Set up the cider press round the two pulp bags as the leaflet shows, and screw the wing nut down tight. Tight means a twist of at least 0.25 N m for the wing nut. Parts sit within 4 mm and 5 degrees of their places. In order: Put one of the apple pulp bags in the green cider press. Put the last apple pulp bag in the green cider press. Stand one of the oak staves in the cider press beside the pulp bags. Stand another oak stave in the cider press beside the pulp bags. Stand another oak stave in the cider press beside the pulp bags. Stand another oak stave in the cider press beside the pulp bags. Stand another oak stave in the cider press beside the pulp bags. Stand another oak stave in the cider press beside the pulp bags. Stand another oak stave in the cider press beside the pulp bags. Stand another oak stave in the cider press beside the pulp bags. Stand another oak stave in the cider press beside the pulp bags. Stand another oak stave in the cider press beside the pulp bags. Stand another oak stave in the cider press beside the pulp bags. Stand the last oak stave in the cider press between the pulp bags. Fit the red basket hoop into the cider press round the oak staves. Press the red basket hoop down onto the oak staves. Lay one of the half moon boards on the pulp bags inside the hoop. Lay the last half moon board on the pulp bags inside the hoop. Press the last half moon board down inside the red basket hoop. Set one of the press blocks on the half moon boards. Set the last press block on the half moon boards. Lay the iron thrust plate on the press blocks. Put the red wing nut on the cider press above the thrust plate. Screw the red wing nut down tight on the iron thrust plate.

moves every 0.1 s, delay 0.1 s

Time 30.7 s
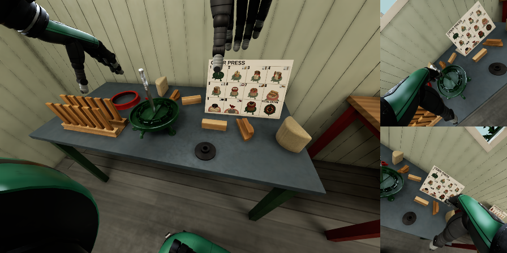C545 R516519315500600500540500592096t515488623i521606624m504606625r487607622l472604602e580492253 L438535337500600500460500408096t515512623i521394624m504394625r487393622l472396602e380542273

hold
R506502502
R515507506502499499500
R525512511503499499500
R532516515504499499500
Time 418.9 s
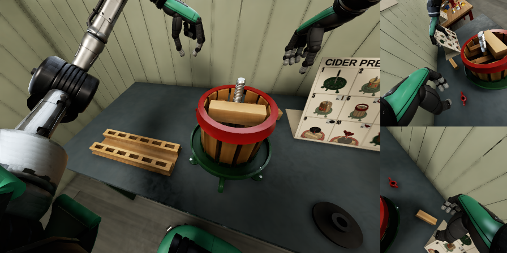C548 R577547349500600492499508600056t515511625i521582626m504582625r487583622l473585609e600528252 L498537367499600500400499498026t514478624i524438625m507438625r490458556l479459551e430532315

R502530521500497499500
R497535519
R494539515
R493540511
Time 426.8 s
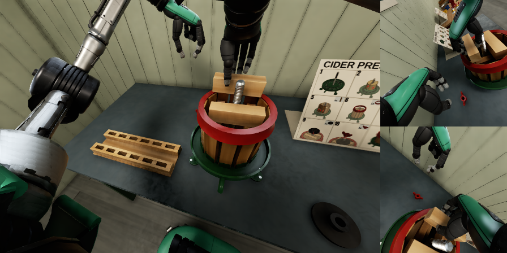C548 R523543331500600495528505596028t515524624i521567626m504567625r487567622l472563609e583519264 L498538368500600500400500498026t514478624i524438625m507438625r490458556l479459551e430532316

R499501496
R499499498
hold
hold
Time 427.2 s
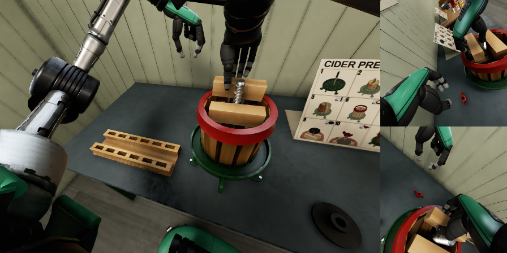C548 R522544329500600494528506596028t515524624i521567626m504567625r487567622l472563609e584520263 L498538368500600500400500498026t514478624i524438625m507438625r490458556l479459551e430532315

hold
R500500499500500499500e500494499
R500501497499501498500
R500502496499501498500e500491498
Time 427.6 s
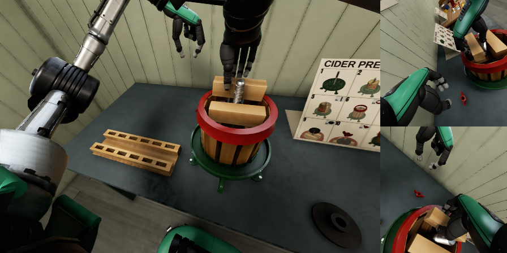C548 R522544329501600494529505596028t515524624i521567626m504567625r487567622l472563609e584519263 L498537368499600500400499498026t514478624i524438625m507438625r490458556l479459551e430532315

R499502496500500498500
R500502497e501495498
R500504499
R500504500
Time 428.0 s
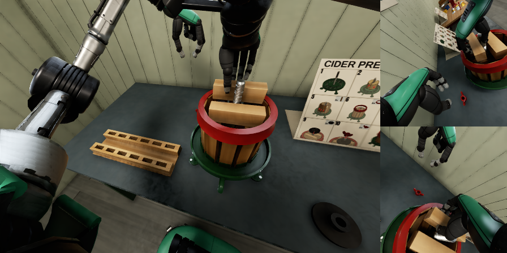C548 R522546328503600494529505596028t515524624i521567626m504567625r487567622l472563609e584517262 L498537368500600500400500498026t514478624i524438625m507438625r490458556l479459551e430532315

R500505500
R500505500
R500505500
R500505500
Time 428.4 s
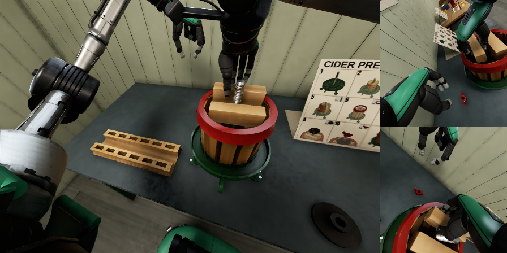C548 R522548328503600494529505596028t515524624i521567626m504567625r487567622l472563609e584518262 L498538368500600500400500498026t514478624i524438625m507438625r490458556l479459551e430532315

R500504499
R501504499
R501504500
R500504500
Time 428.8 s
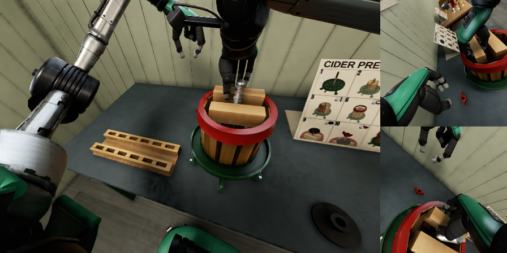C548 R523551328503600494529505596028t515524624i521567626m504567625r487567622l472563609e585519262 L498538368500600500400500498026t514478624i524438625m507438625r490458556l479459551e430532315

R500503500
R500502500
R500502499
R499503499
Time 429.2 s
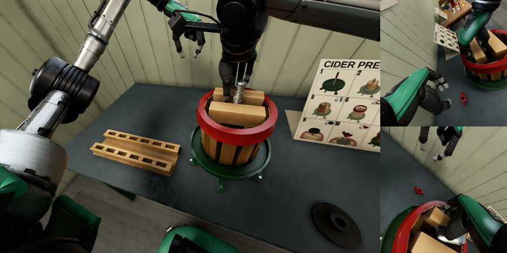C548 R523552328503600494529505596028t515524624i521567626m504567625r487567622l472563609e585520262 L498538368500600500400500498026t514478624i524438625m507438625r490458556l479459551e430532315

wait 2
R500500500
Rt501528491i500482494m499494498r501494498
hold
Rt500522494i500486496m500495498r501496498
Rt500508498i499495499m501498499r500499500
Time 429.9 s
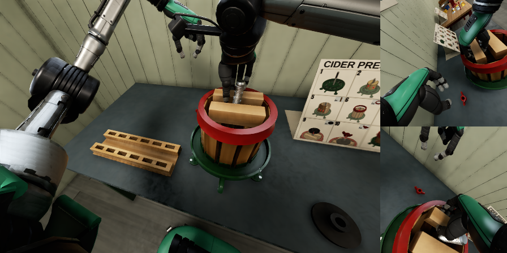C548 R523553328503600494529505596028t515524624i522567626m504567625r488566622l472563609e585520262 L498538368500600500400500498026t514478624i524438625m507438625r490458556l479459551e430532315

Rt500499500i499501500m501501500r499501500l500501500
Ri499502500m500502500r499501500l500502500
R500500499t500499500i500502500m500502500r500502500l500503500
Rt500499500i500502500m500503500r500503500l500503500
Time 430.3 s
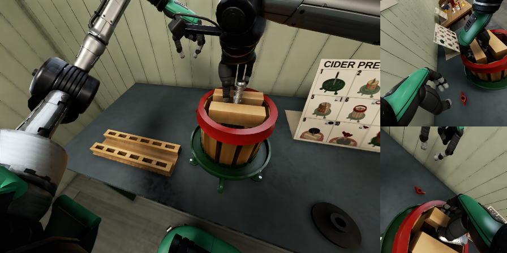C548 R523553328503600494529505596033t515521625i521569626m504569625r487568622l472564609e585520262 L498538368500600500400500498026t514478624i524438625m507438625r490458556l479459551e430532315

Rt500496499i500507499m500505500r500506500l500507500
Rt500493499i500509499m500508500r500509500l500513500
Rt500495500l500513500
Ri500503500
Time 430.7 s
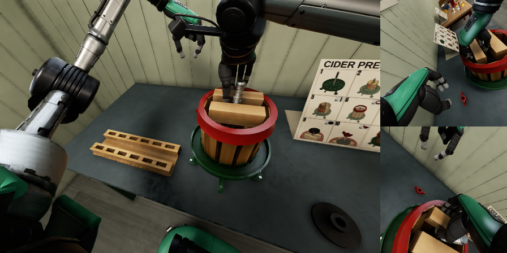C548 R523553328503600494529505596045t515516624i521577625m504576625r487576622l472575610e585520262 L498538368500600500400500498026t514478624i524438625m507438625r490458556l479459551e430532315

hold
Rt500501500
hold
R499496500
R499490499
R500484499
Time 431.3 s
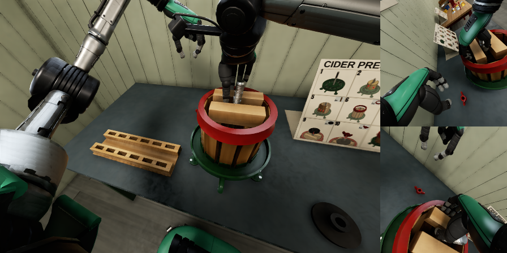C548 R522553328503600494529505596047t515516624i521578625m504578625r487578622l472580609e585520262 L498538368500600500400500498026t514478624i524438625m507438625r490458556l479459551e430532315

R501479499
R500472500e496484499
R500467500 Le501502501
R501466498e495476494
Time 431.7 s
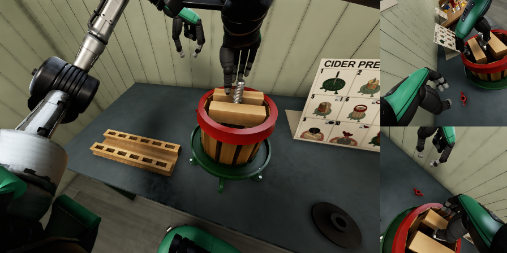C548 R522542328503600494529505596047t515516624i521578625m504578625r487578622l472580609e584514262 L498536367500600501400500498026t514478624i524438625m507438625r490458556l479459551e430532315

R502465497 Le499496499
R501482496e498487496
Le501506502
R501496502e500493497
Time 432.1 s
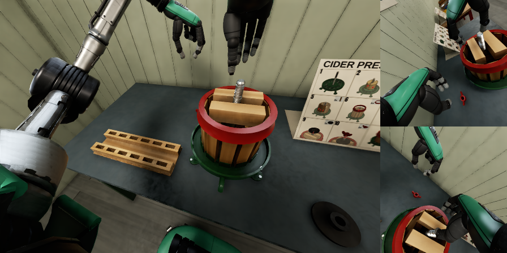C547 R523532327503600493529506595047t515516624i521578625m504578625r487578622l472580609e582508261 L498538368499600500400499498026t514478624i524438625m507438625r490458556l479459551e430533316

hold
hold
hold
hold
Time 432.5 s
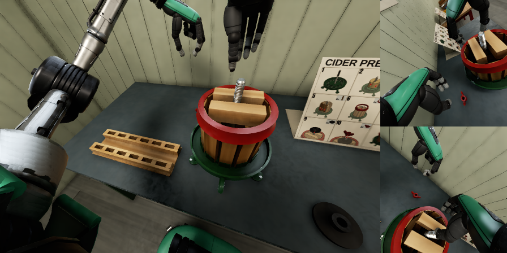C548 R523530327503600494529505596047t515516624i521578625m504578625r487578622l472580609e582506259 L498537367500600500400500498026t514478624i524438625m507438625r490458556l479459551e430532315

hold
R500501499
R500500499
hold
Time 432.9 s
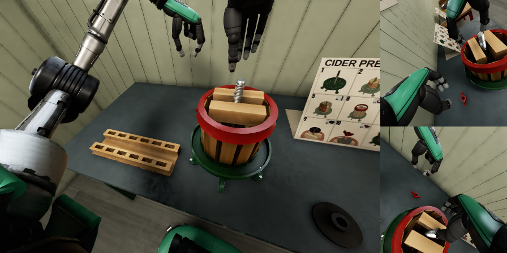C548 R523531327503600494529505596047t515516624i521578625m504578625r487578622l472580609e582506259 L498537367500600500400500498026t514478624i524438625m507438625r490458556l479459551e430532315

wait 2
Rt500499500i500501500
Rt500493501i501508501m500504501r501494498l501499500
Rt500483501i502515501m501514501r501478488l503484497
Rt501477500i502522500m502522501r502466468l506463482
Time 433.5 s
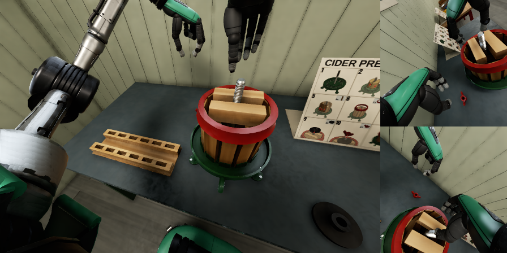C548 R523531327503600494529505596051t515514624i521581626m504579625r487577621l472580609e582506259 L498537367500600500400500498026t514478624i524438625m507438625r490458556l479459551e430532315

Rt501479498i502519498m502523499r502472455l506461461
Rr502485463l505479455
Rr501496481l501496471
Rr500499495l500501491
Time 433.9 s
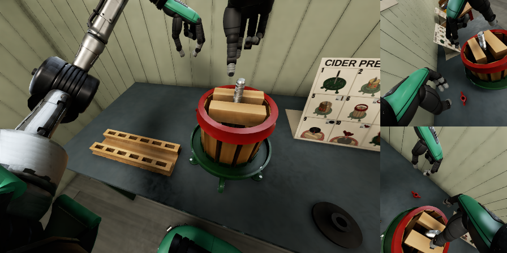C548 R523531327503600494529505596096t515489623i524604625m506605625r490541576l479537571e582506259 L498537367500600500400500498026t514478624i524438625m507438625r490458556l479459551e430532315

Rr500500498l500500498
R505499496500499500500t500510501i500494501m500494500r500501496l500500498
R514499491501495501500t499516501i500489501m500488500
R524498486502491501500t499515501i500489500m500488500
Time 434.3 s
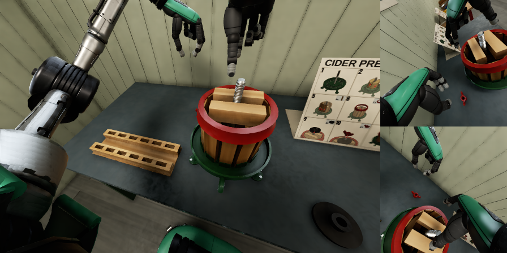C548 R524530326503600494528505596096t516490624i524603625m506605625r490540569l479539561e583506259 L498537367500600500400500498026t514478624i524438625m507438625r490458556l479459551e430532315

R532498481502489501500t500511500i500493499m500488500
R534498477502487502500i500493499m500494500
R534499476502486502500i500496500m500495500
R533500476501486501500i500496500m500496500e534514466
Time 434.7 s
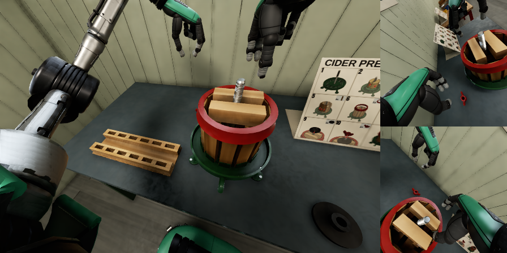C548 R536530318502600498512502599068t515507624i524590626m506590625r490540567l479539559e598511249 L498537367500600500400500498026t514478624i524438625m507438625r490458556l479459551e430532315

R532503476501486501500t500505500i500499500m500498500r500500499
R529506475501486501500t500513499i500495500m500495499r500500497l500501498
R527510475500485501500t500502500i500499500m500498500r500500499l500501500
R525511476499484500500t500495500i500499500m500499500r500500501l500500501
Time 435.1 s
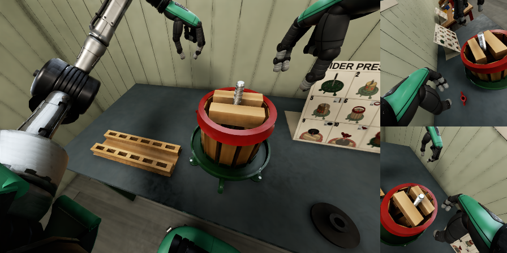C547 R550533308500600501491499600058t515513624i523586625m506586625r490540565l479539559e612520234 L498538368500600500400500498026t514478624i524438625m507438625r490458556l479459551e430533316

R523513475499484500500m500501501
R521513474500484500500
R521513474500484500500
R522514475499484500500
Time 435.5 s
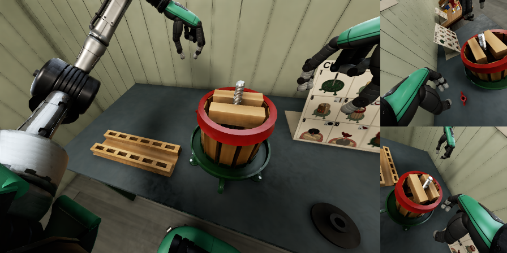C548 R560538297500600501467499594062t515509624i523585625m506585625r490540566l479539560e619528218 L498538368500600500400500498026t514478624i524438625m507438625r490458556l479459551e430533315

R521515476499484500500
R521515476499484500500
R522516476499484500500
R521517477500484500500
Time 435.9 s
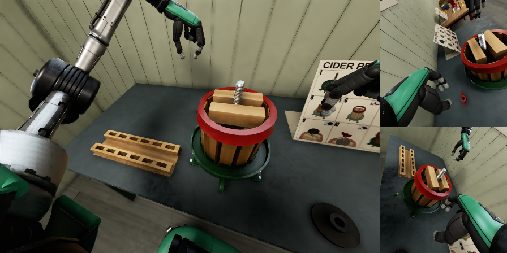C547 R569545286500600500445500584062t515508624i523585625m506585626r490540566l479539560e622532201 L498538368500600500400500498026t514478624i524438625m507438625r490458556l479459551e430533315

R519519477500485500500
R517522478499486500500
R516526480499487500500
R513530483500489500500
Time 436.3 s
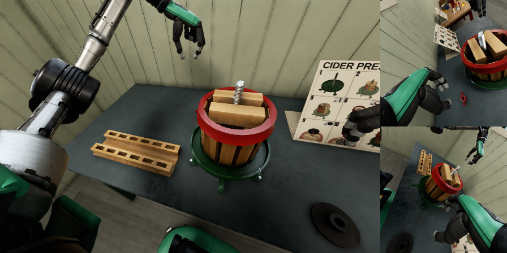C547 R578553276500600501428500569062t515508624i523585625m506585626r490540566l479539560e620532186 L498538368500600500400500498026t514478624i524438625m507438625r490458556l479459551e430533316

R510535486500490500500e495502481
R508537487499491500500
R507539487499492500500
R507538486500493500500
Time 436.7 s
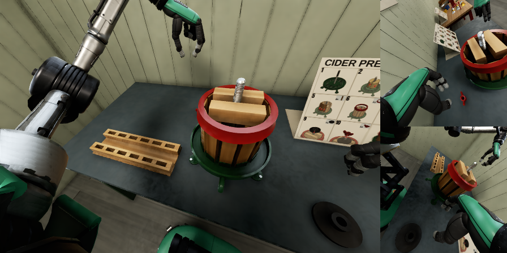C548 R582567269500600500418500557062t515508624i523585625m506585626r490540566l479539560e618531176 L498537367499600500400499498026t514478624i524438625m507438625r490458556l479459551e430532315

R506538485500492500500
R506538485500492500500
R508539486500493500500
R507535488500494500500
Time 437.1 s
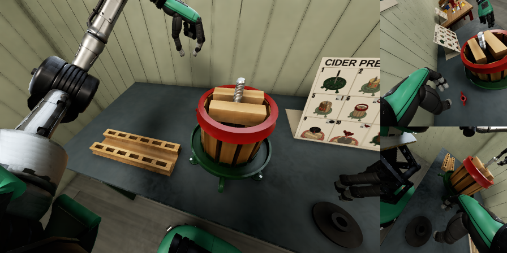C548 R585584263500600500412500547062t515508624i523585625m506585626r490540566l479539560e616529172 L498537367500600500400500498026t514478624i524438625m507438625r490458556l479459551e430532315

R505525491500495499500
R503514494500497499500
hold
hold
